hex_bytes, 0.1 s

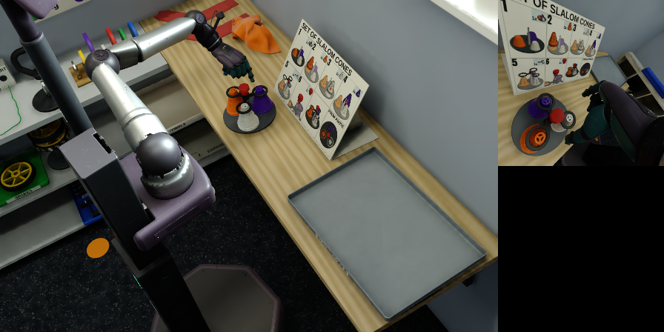R -227 1221 1438, 0 100 0, 88 0 -48, 62, tips 15 -6 124, 15 99 126, 6 44 74, -10 40 66, -21 39 60. Base. Camera 1434, -12 76 64, 99 16 0

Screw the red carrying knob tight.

7DA80B7C28038037345B7800800800800800800800800800800800800800800800800800800
